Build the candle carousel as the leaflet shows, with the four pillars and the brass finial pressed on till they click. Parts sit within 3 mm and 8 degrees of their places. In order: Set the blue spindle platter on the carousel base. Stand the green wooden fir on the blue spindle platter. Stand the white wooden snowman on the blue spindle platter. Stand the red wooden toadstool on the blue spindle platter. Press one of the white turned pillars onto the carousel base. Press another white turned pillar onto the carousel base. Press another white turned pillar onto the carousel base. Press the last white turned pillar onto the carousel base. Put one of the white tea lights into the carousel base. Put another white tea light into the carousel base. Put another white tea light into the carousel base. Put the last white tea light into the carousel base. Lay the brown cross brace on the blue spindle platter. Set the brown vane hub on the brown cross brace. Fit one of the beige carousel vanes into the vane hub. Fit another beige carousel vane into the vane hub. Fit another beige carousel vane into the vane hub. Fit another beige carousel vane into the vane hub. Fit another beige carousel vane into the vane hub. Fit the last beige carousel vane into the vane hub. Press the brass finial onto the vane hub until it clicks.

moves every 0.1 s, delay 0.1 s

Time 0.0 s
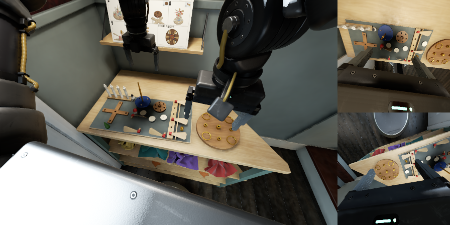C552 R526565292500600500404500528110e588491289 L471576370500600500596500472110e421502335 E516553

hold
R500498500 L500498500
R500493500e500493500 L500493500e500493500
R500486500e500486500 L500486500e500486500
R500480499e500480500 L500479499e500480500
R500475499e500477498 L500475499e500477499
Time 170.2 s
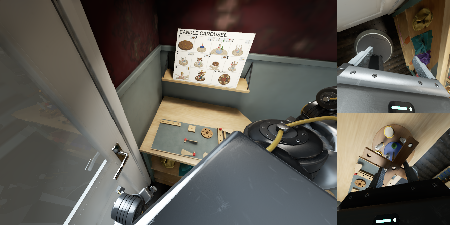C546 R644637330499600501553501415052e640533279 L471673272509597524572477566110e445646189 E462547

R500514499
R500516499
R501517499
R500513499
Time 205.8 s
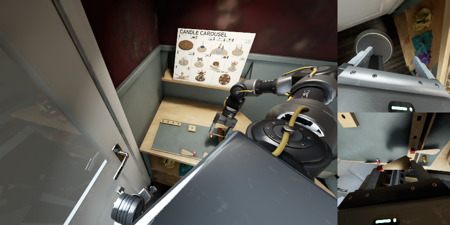C546 R577653350470590468595530496089e624553329 L471673272509597524572477566110e446646189 E462547

R553485493520490508500e537485438
R552485494521489507500e531484438
R552485495522489507500e524486439
R552484495521489506500
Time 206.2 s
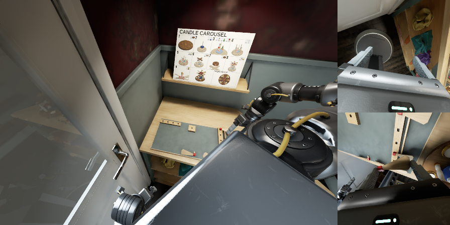C546 R599647347464593491590538520089e636546304 L471673272509597524572477566110e445646189 E462547

R552483495522489506500
R551484495522489504500
R552485494522490503500
R552484493523490503500
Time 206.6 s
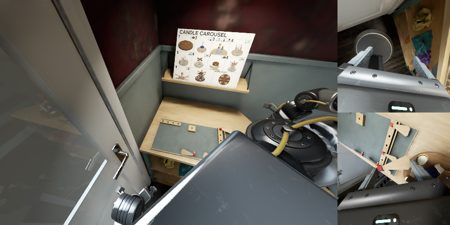C546 R620641345457589513583534545089e641541285 L471673272509597524572477566110e445646189 E462547

R551484493523490502500
R552483493523490501500
R552483494523491501500
R551485495523491500500
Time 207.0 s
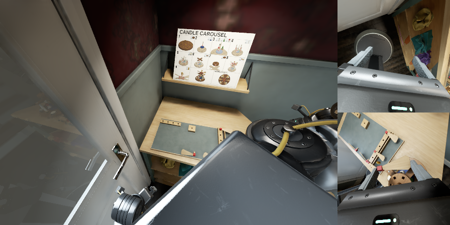C546 R639635343452582531576520562089e641540275 L471673272509597524572477566110e445646189 E462547

R547489496521492499500
R535501498516495499500
R521512499510497500500
R509516501
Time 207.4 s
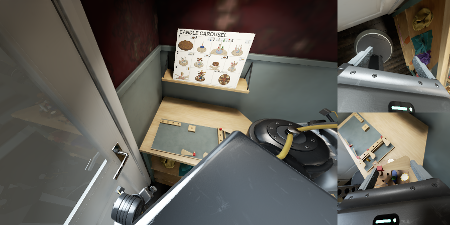C546 R655633342449572547569502572089e641545272 L471673272509597524572477566110e445646189 E462547

R502512501
R499507500
R499504499
hold
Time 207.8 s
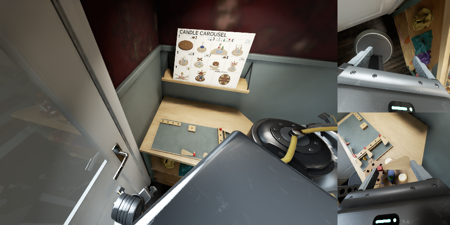C546 R657637342448571548569501573089e642551273 L472673272509597524572477566110e445646189 E462547

hold
hold
R501500499500504499500
R502500496500509499500
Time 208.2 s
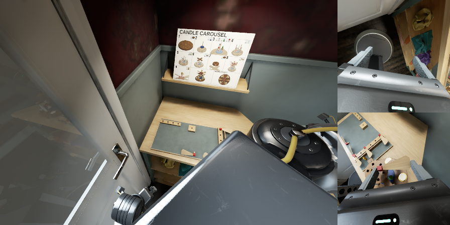C546 R657638341449571549570501572089e642551272 L471673272509597524572477566110e445646188 E462547

R503499493500512499500
R503499493500513499500e498505471
R503500494500513499500e497508471
R503500495500512500500e497507475
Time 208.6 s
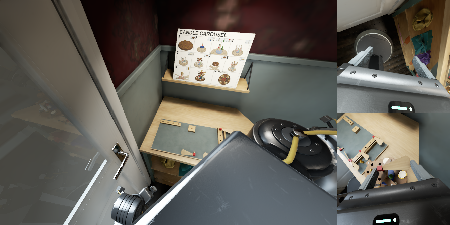C546 R658637339460572557581500558089e641552261 L471673272509597524572477566110e445646189 E462547

R502500496500509500500
R501500497500505500500
R500500498500502500500
hold
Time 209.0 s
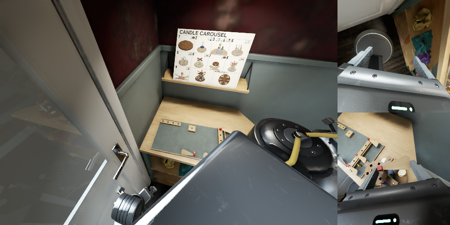C546 R659638338465572560586500551089e640554256 L471673272509597524572477566110e445646189 E462547

hold
R500500501501500501500
R501501501501501502500
R501502500501501502500
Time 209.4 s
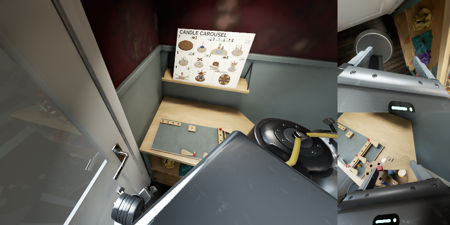C546 R659638338464571561586500550089e640554256 L471673272509597524572477566110e445646189 E462547

R500504499
R500506499
R500506500500499500500
R499506502500496500500
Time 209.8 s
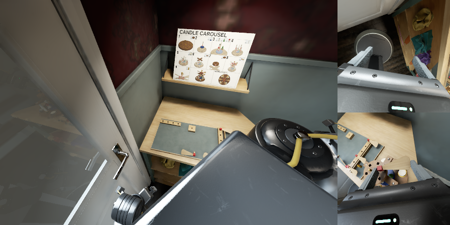C546 R659640338464570561587501550089e640556257 L471673272509597524572477566110e445646189 E462547

R497505504499493500500
R496505505499489500500
R496504506500488500500
R497504505500490500500
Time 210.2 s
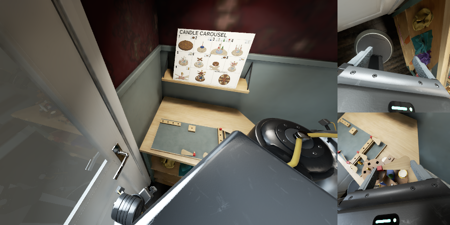C546 R658642339457571556580502559089e641556262 L471673272509597524572477566110e445646189 E462547

R499503503500494500500
hold
hold
hold
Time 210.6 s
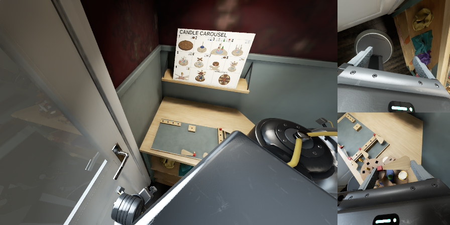C546 R658643341453570553576502565089e642556269 L472673272509597524572477566110e445646189 E462547

hold
hold
R499501500500500499504
hold
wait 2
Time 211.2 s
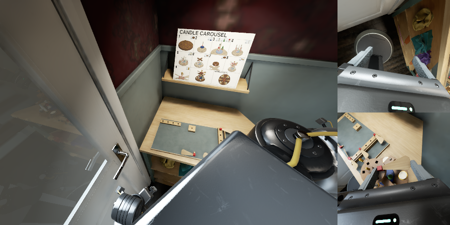C546 R658643340453571553576501565093e642556269 L472673272509597524572477566110e445646189 E462547

R500494500
R501483500
R497469500
R489458502499501500500
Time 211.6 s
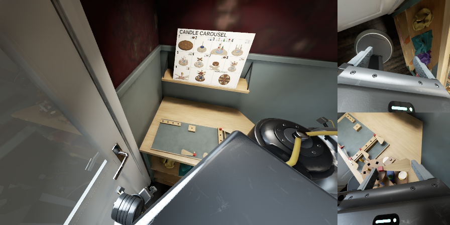C546 R658639340453571553576501565093e641551267 L471673272509597524572477566110e445646188 E462547

R475465505496504501500
R457488508493507501500
R447509510492508501511e499504481
R446517510492509500500
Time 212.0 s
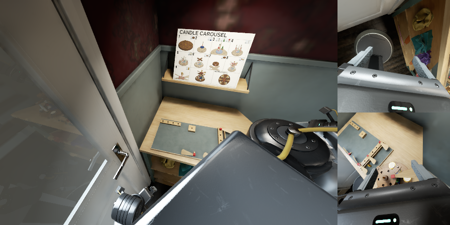C546 R645629343456574551580506560093e641545260 L472673272509597524572477566110e446646189 E462547

R447518510492509500500
R446517509491509500500
R444516508491510500500
R444515506492510500500
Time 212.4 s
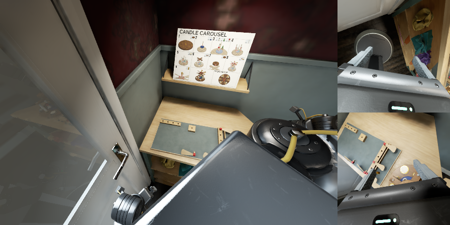C546 R623636347463580547587512548104e641549260 L471673272509597524572477566110e445646189 E462547

R446515503492510500500e502515515
R446516501492510500500e502516522
R445516499492511499500e502516528
R443515497492511499500
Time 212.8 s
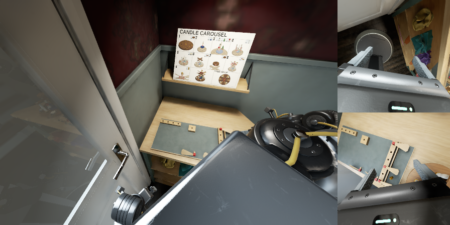C546 R604642348469585543592516534104e641554265 L471673272509597524572477566110e445646189 E462547

R443515496493511499500
R443516496493511499500
R443517494493511499500
R445517492493511499500
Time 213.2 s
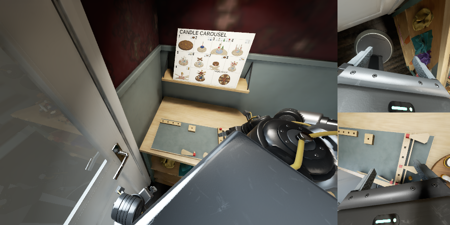C546 R578649346478590538597517515104e639560292 L471673272509597524572477566110e445646189 E462547

R450515491494511498500
R454513491495510498500
R458512491495509498500
R460512489495509499500e423493593
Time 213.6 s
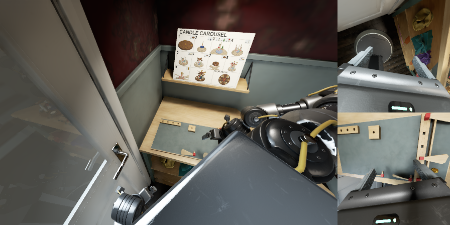C546 R558655342486593534599516499104e622557331 L471673272509597524572477566110e445646189 E462547

R459513486495509499500e406503585
R458514484495509498500e390513576
R456513485496509498500e375517562
R457512487496509498500e374515540
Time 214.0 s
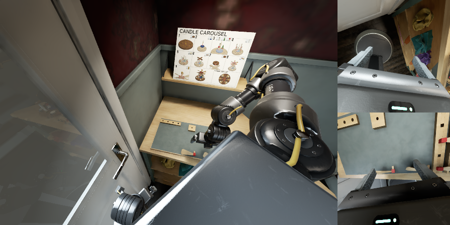C546 R541661337491595529598513486104e579561362 L471673272509597524572477566110e445645189 E462547

R464515489497508498500e402519521
R476519492498506498500e443523505
R488518495e478522498
R497513499e500516497
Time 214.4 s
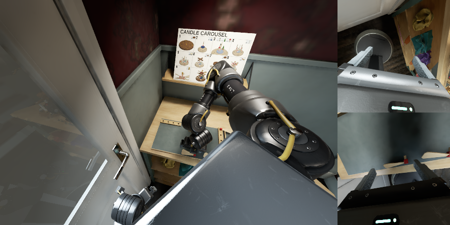C546 R530666333496596526597510477104e555567366 L472673272509597524571477566110e446646189 E462547

R501507501e507508497
Re506502499
hold
R499499499
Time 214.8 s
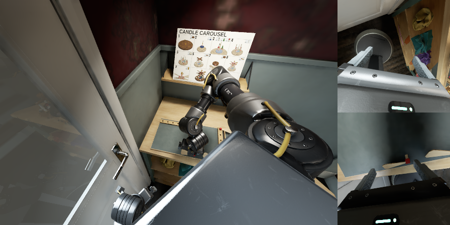C546 R528670333496597526597510476104e554571365 L471673272509597524572477566110e445646189 E462547

hold
hold
R501509499e513513496
R502517498500499500500e525522492
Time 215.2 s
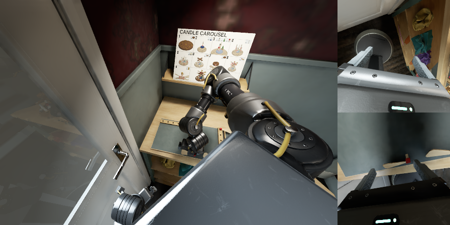C546 R528670333496597526597510476104e556573365 L471673272509597524572477566110e445646189 E462547

R504521498e529525489
R503519500e527521489
R502514500e519514492
R500509500
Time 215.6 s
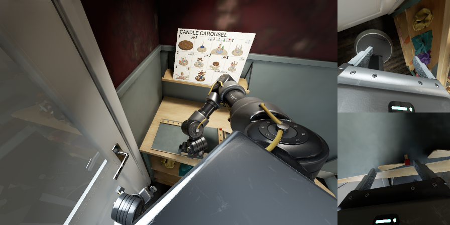C546 R529677332496597526597510477104e564580362 L471673272509597524572477566110e445646189 E462547

R499504499
hold
hold
R500500500500500500497
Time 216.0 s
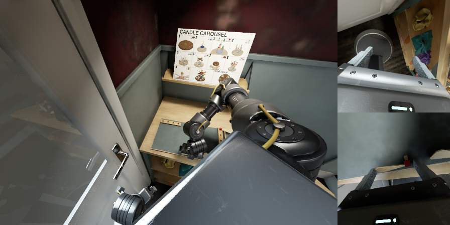C546 R529680332496597526597510477104e566582361 L472673272509597524572477566110e446646189 E462547

hold
hold
R500500500500500500497
hold
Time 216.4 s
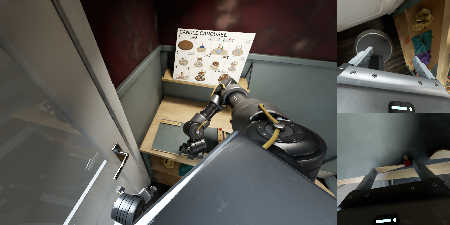C546 R529680332496597526597510477098e566582361 L472673272509597524572477566110e445646189 E462547

R500500500500500500497
hold
R500499500500500500497
hold
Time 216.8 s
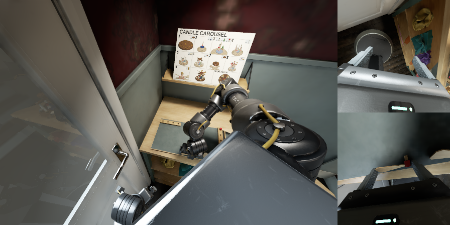C546 R529680332496597526597510477095e566582361 L471673272509597524572477566110e445646189 E462547

R500500500500500500497
hold
R500500500500500500497
hold
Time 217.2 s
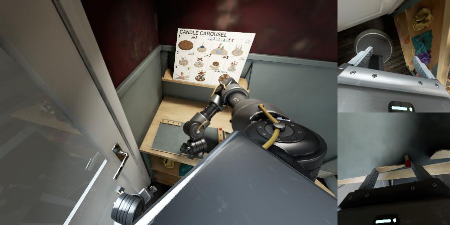C546 R529680332496597526597510477089e566582361 L471673272509597524572477566110e445646189 E462547

hold
R500499499
R500495499
R499488499
R499482499
